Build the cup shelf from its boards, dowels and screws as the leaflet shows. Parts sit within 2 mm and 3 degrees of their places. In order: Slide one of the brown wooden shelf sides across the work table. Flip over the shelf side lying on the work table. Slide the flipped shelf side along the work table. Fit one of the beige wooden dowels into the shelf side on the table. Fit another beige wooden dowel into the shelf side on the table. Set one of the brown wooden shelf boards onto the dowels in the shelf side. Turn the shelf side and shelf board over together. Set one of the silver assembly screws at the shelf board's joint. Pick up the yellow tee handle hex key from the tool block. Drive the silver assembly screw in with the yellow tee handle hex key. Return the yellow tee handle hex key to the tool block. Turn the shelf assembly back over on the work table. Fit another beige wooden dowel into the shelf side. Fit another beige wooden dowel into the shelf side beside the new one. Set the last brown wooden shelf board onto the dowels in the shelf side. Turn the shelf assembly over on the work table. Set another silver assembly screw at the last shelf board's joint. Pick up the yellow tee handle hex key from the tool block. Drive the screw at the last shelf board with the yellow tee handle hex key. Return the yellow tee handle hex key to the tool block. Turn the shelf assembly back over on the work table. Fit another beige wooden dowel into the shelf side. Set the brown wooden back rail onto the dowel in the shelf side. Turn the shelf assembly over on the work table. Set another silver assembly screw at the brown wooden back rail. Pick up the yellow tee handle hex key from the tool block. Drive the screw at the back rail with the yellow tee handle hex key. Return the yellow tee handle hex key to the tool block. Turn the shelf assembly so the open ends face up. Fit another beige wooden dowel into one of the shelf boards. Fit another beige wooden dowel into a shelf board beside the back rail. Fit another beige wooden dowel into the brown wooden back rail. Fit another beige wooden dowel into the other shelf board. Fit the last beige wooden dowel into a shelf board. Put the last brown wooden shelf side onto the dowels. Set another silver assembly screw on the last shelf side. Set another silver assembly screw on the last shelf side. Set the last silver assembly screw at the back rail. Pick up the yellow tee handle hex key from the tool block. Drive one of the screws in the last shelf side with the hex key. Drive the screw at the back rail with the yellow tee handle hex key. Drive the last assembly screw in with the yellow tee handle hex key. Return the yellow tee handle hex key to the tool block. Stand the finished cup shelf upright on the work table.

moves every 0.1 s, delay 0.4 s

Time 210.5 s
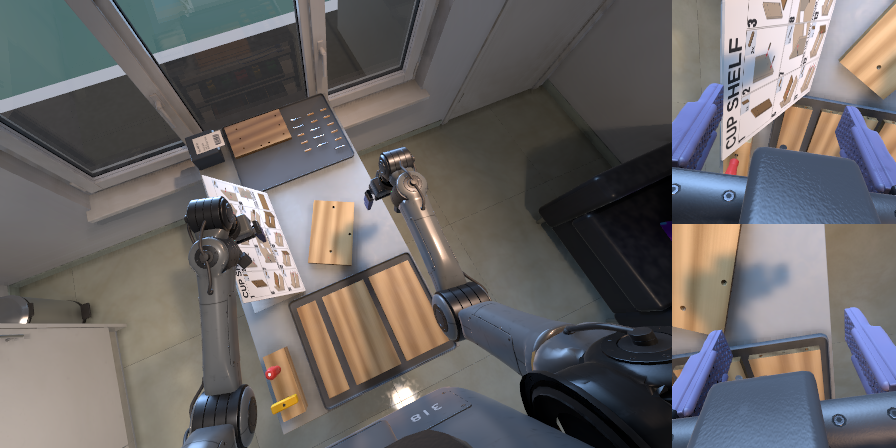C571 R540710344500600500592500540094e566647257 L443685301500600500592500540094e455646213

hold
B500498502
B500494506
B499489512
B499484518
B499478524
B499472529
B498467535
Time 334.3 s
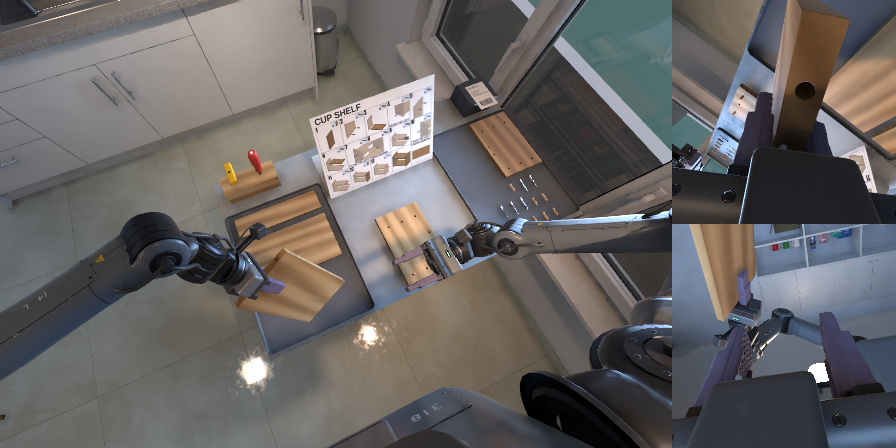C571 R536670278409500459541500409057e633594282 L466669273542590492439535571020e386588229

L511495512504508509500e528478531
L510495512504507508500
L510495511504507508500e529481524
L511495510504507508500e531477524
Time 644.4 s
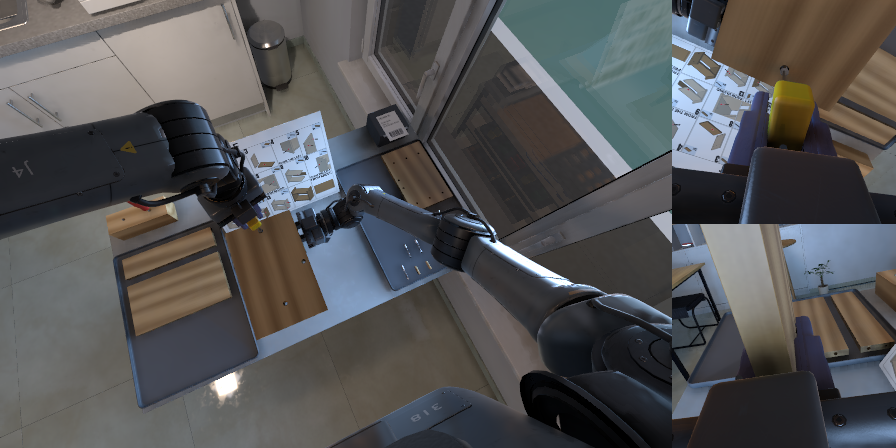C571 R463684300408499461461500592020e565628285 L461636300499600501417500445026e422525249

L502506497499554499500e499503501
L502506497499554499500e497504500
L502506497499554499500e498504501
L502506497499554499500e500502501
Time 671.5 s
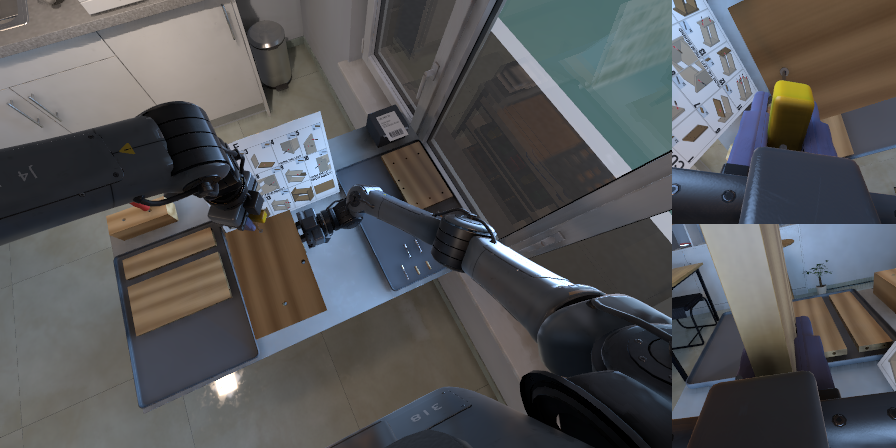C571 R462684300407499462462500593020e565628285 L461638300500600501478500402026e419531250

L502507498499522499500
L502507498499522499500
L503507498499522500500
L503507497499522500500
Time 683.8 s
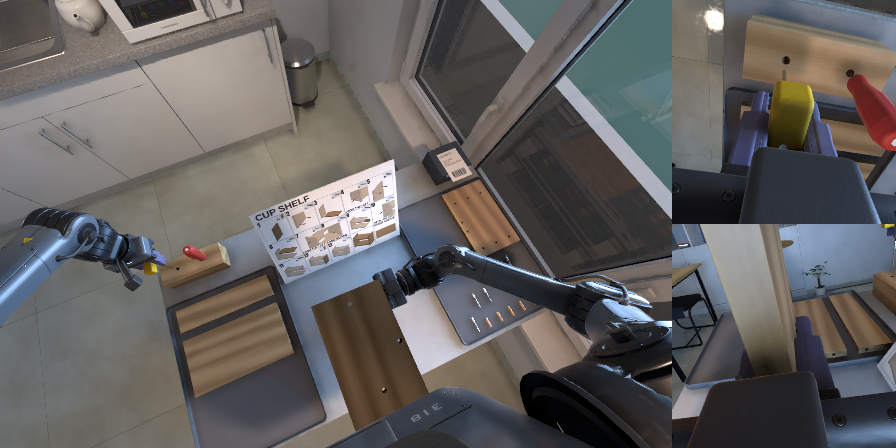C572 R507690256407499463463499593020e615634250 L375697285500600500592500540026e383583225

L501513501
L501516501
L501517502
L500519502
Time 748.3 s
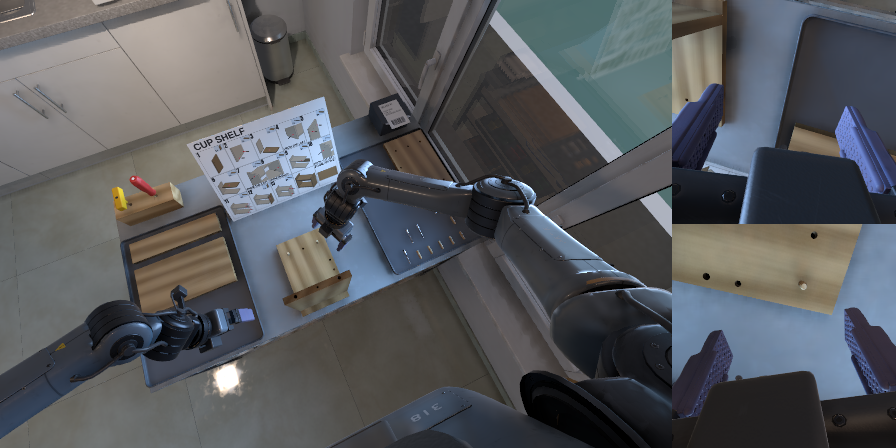C571 R495712313481598492425491565094e574618298 L436688249519598508410521462094e374583201

R513486494503484501500
R515486490503484501500
R516486488503483502500
R517486488503483502500
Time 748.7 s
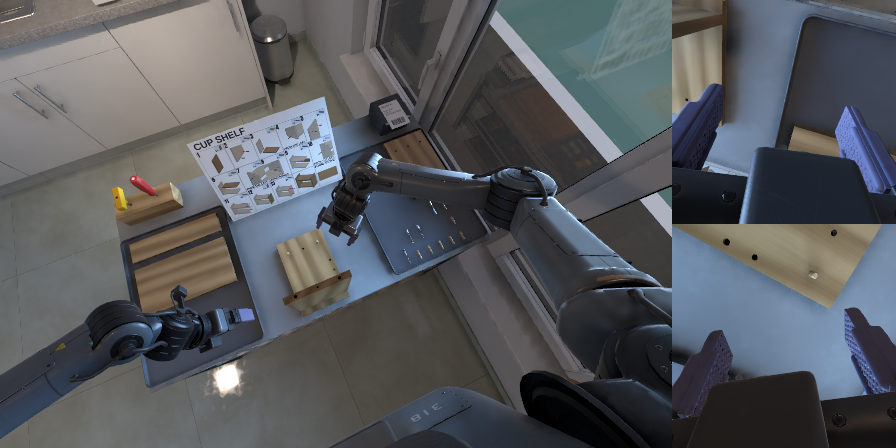C571 R500706313481598492411487544094e580614301 L436688249519598508410521462094e374583201

R517486487503484501500
R516486487503483501500
R516486488503483501500
R517486488503484501500
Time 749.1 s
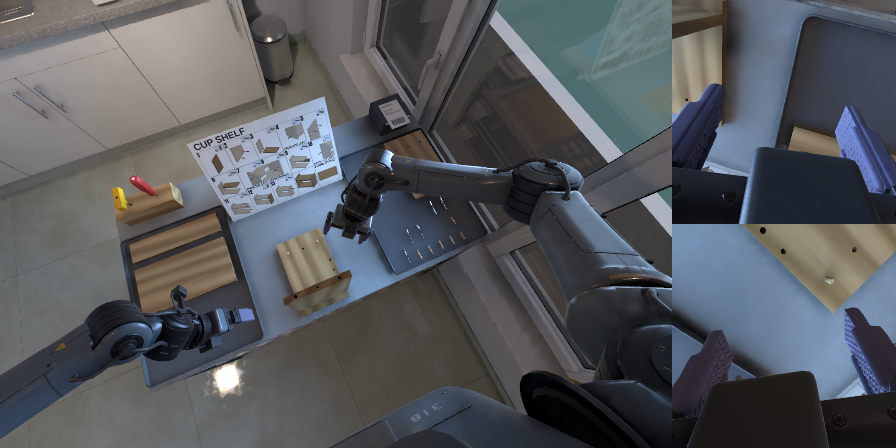C571 R506700310481598492403483519094e588610302 L436688249519598508410521462094e374583201

R517486487503484501500
R516487487503484501500
R514488488502485501500
R510491491501489501500
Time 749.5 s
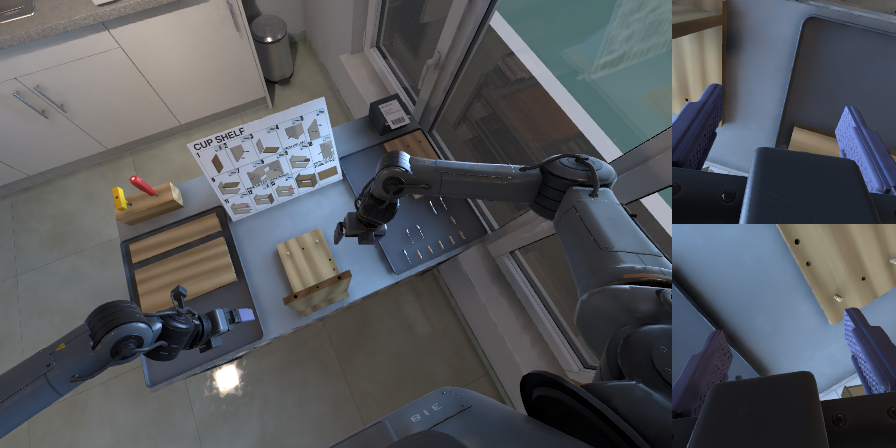C571 R514693304481598492402481492094e597606301 L436688249519598508410521462094e374583201

R506494495501494501500
R503497498501497500500
R501499500500499500500
R499500500
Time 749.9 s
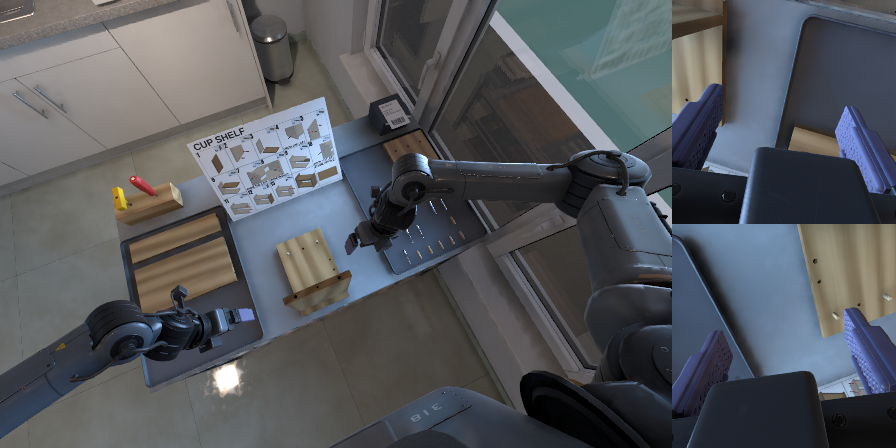C571 R521687298482598493407480468094e604601300 L436688249519598508410521462094e374583201

hold
hold
B503504500
B508511500
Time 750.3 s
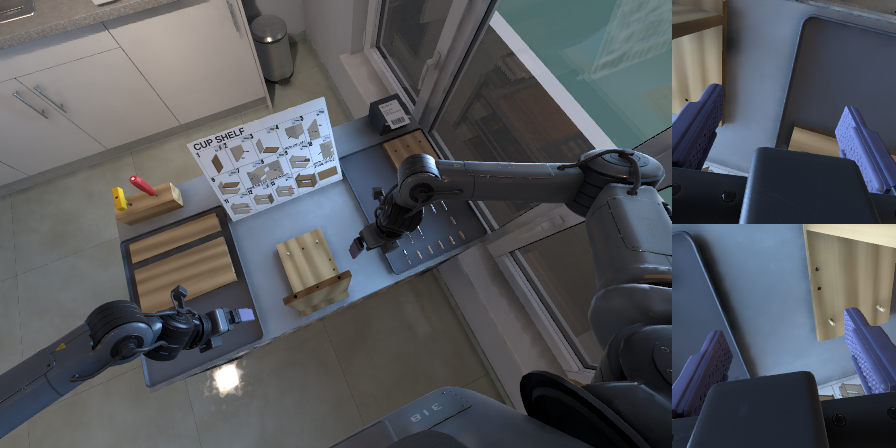C571 R523686297481598493410480462094e606600300 L436688249519598508410521462094e374583201

B514519500
B519526500
B524533500
B528539500
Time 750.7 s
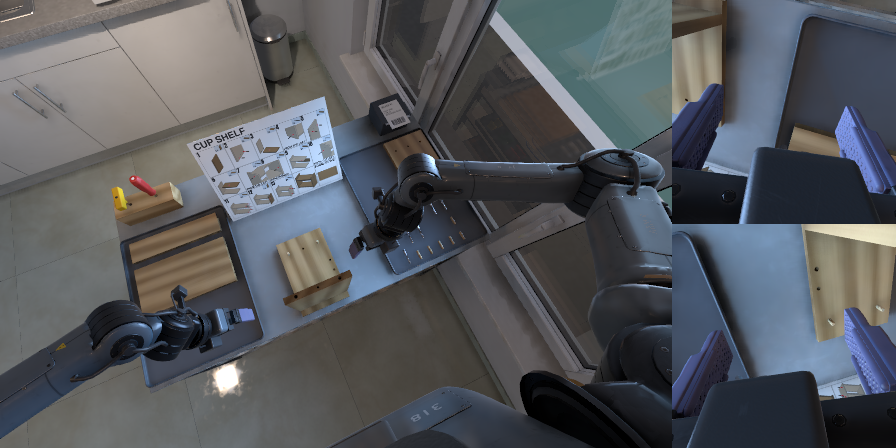C571 R522686297482598492410480462094e606600300 L436688250519598508410521462094e374583201

B532543500
B535547500
B537551500
B538553500
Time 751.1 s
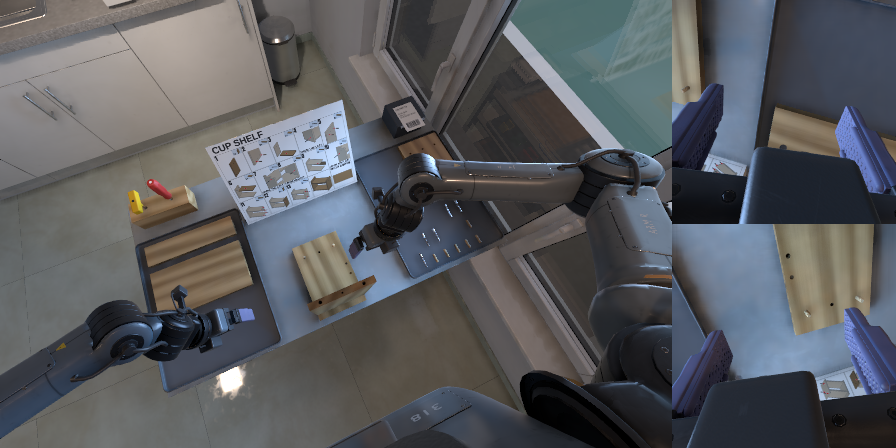C571 R523687303481598492410480461094e609601306 L437689254519598509410521461094e378583204

B539554500
B539554500
B538553500
B536550500
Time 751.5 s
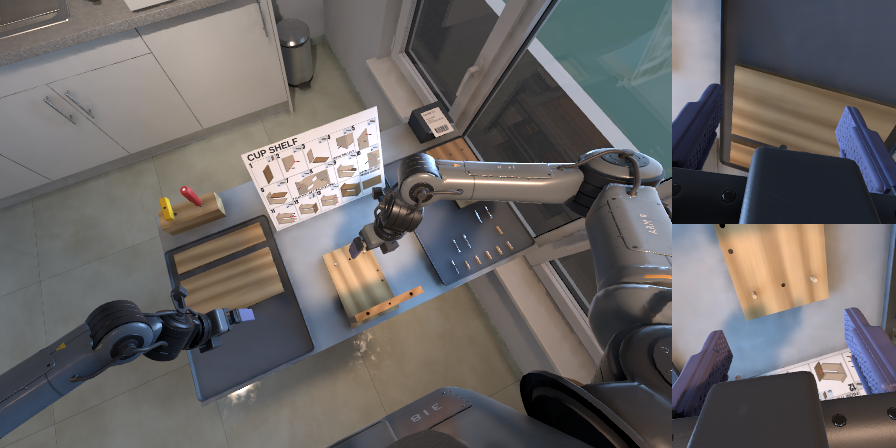C571 R520688299481598493409480463094e608603299 L433691252519598508410521463094e374585203

B534546500
B531542500
B527537500
B523531500
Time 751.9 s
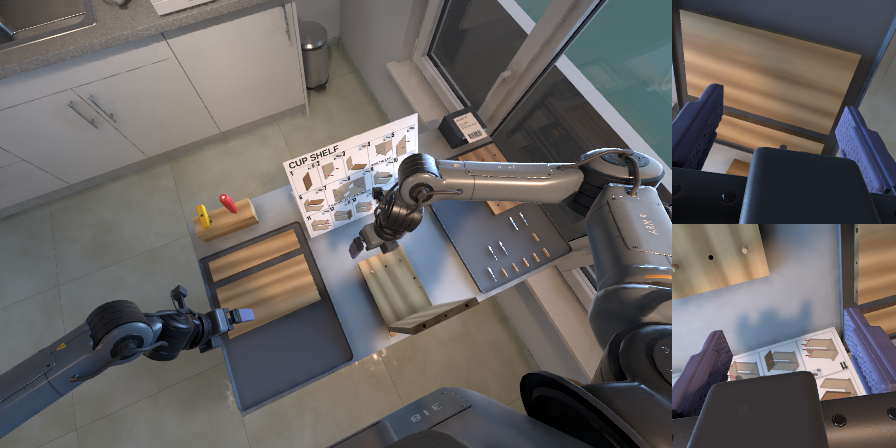C571 R520688298481598492410480461094e607602300 L434690249519598509410521461094e376585199

B518525500
B512518500
B507510500
hold
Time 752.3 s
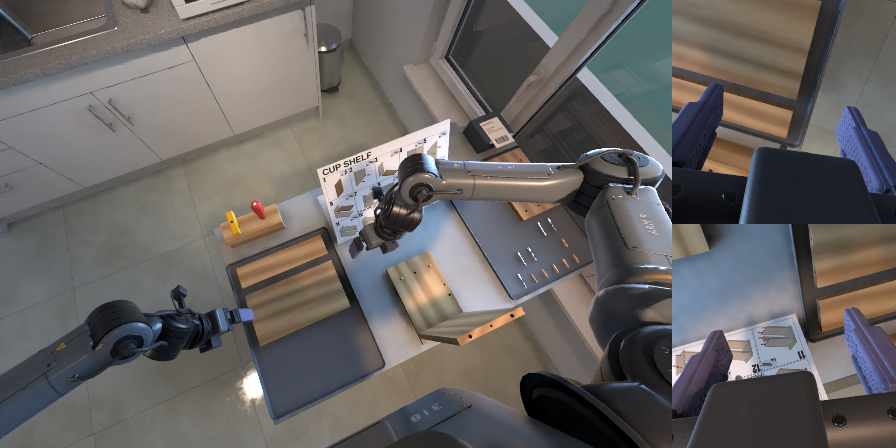C571 R518686300481598492410480462094e605600302 L432688253519598508410521462094e372583203

hold
hold
hold
hold
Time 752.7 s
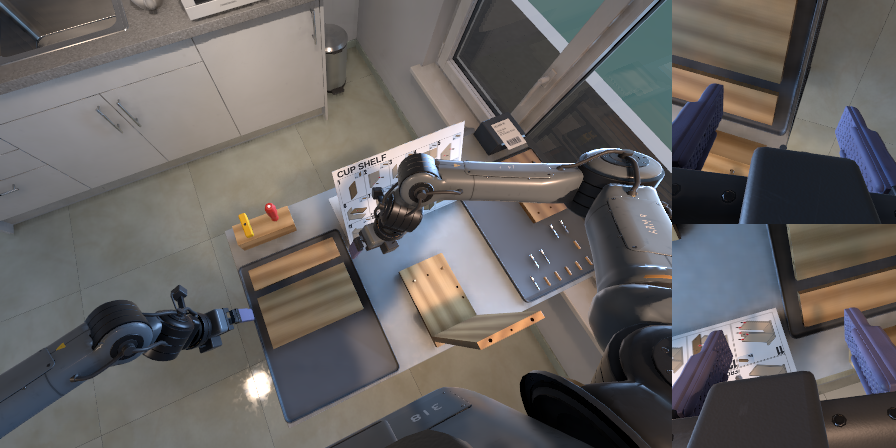C571 R521684296481598492410480462094e606598298 L435686248519598508410521462094e373581199

hold
hold
R500503500 L500503500
R500509500e500509500 L500509500e500509500
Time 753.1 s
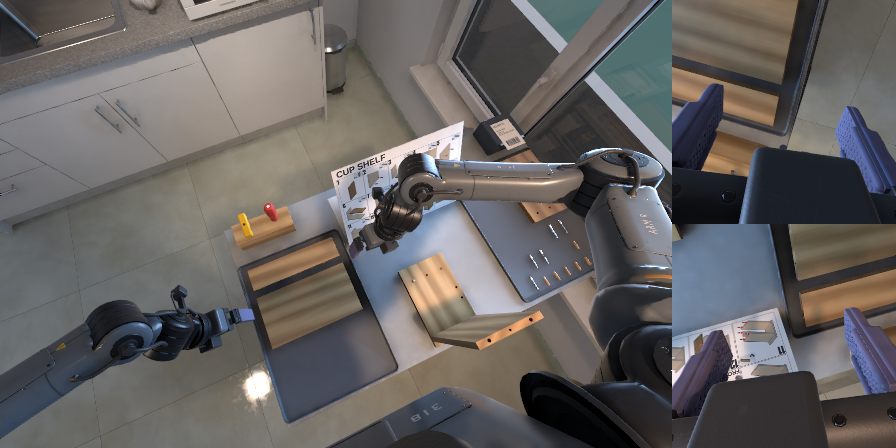C571 R522684296481598492410480462094e606598298 L435686248519598508410521462094e373581199

R500516500e500517500 L500516500e500517500
R500521499e500521500 L500521499e500521500
R500525500e500522499 L500525500e501523501
R500524500e500522499 L500524500e501522501
R500520500e500520500 L500520500e500520500
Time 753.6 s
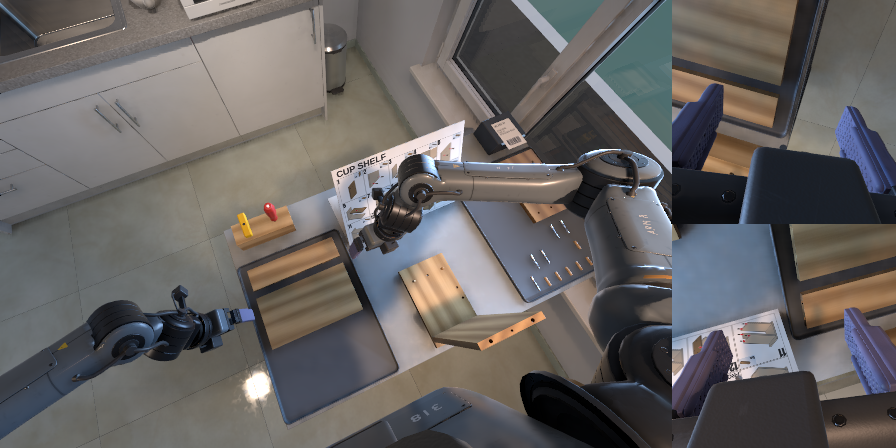C571 R525691296481598492410480462094e608604299 L438693248519598508410521462094e377586199

R500520500e500520500 L500520501e500520500
R500520500e500520500 L500520500e500520500
R500519500e500519500 L500519500e500519499
R500517500e500518500 L500517500e500518499
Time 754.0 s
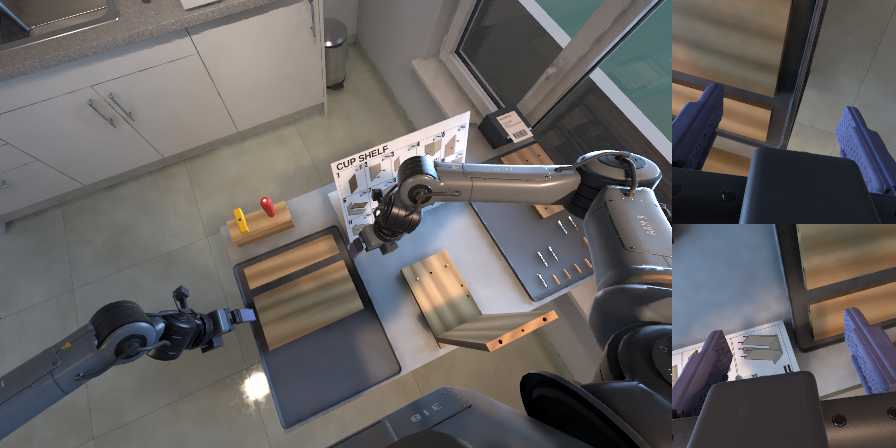C571 R528695298481598492410480463094e611607300 L441697251519598508410521462094e379590203

R500517500e500518500 L500518500e500518500
R500518500e500518500 L500518500e500518500
R500518500e500518500 L500517500e500518500
R500514500e501517501 L500514500e499516499
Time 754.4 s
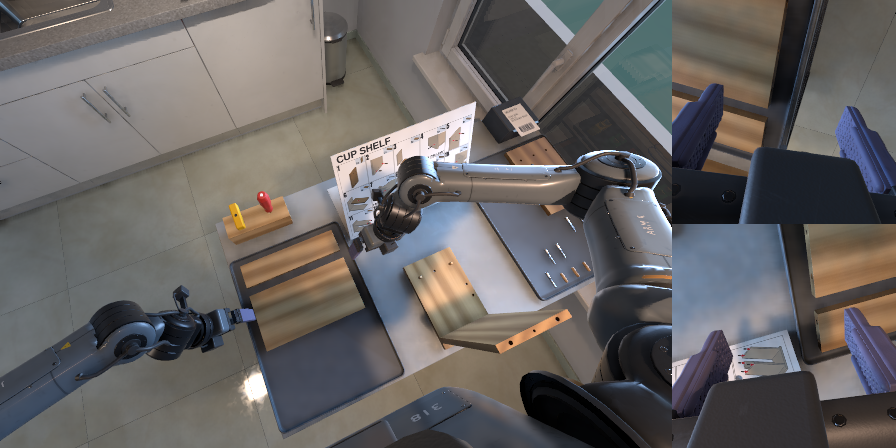C571 R523691297481598492410480462094e606603300 L436693249519598508410521461094e375586200

R500507500e501511502 L500508500e499511499
R500502501
hold
hold
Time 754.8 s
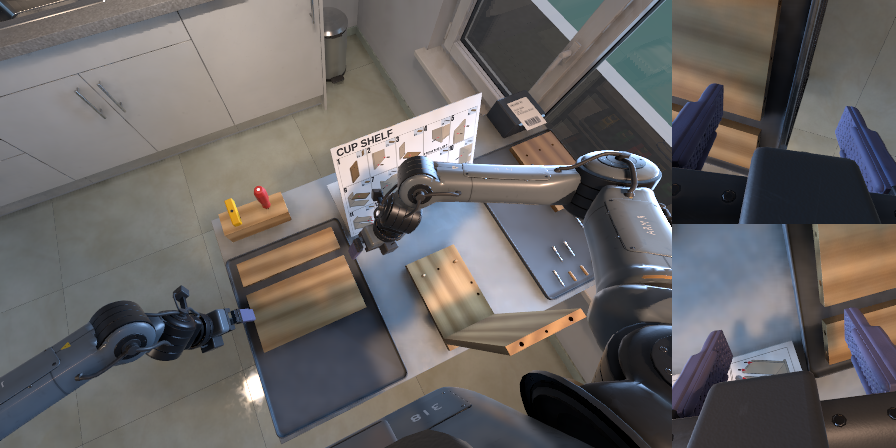C571 R519692298481598492410480462094e603604301 L433694251519598508410521462094e371587202

hold
R499501499 L501501500
R495502494 L506501501
R490504487 L513503503
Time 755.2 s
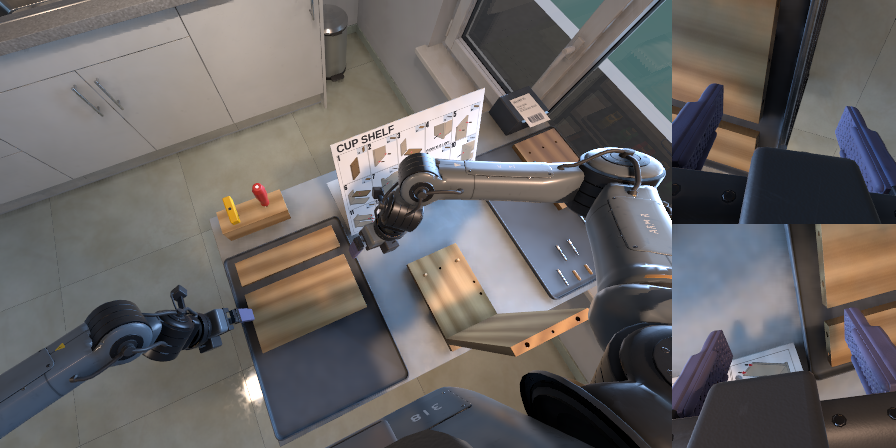C571 R523687299481598492410480462094e607602302 L436690251519598509410521461094e375584202

R484506479 L526506506
R479508473 L537508508
R476509470 L535509508
R475510468 L526511507499500500500
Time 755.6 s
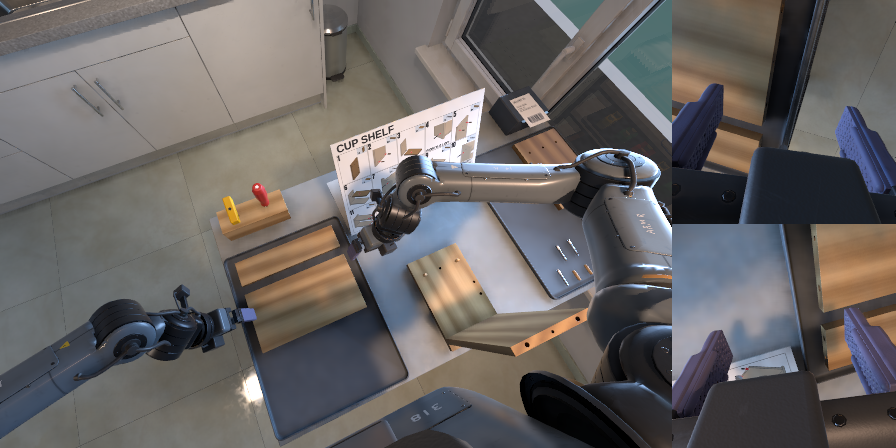C571 R521688297481598492410480462094e606602302 L438690251519598508410521461094e375585203

R476511471500500501500 L514512504
R481512477 L506513501
R489513486 L501512500
R495512494 L499512500
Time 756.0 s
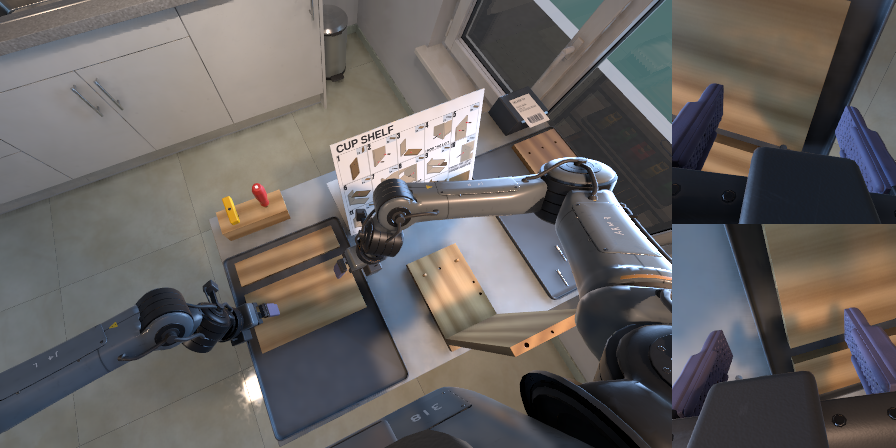C571 R512691285481598492410480462094e597609303 L452694255519598508410521461094e380591214

R499511499 L500512500
R500512501 L501511500e502503502
R500511500 L500508500
R500510500 L499505501
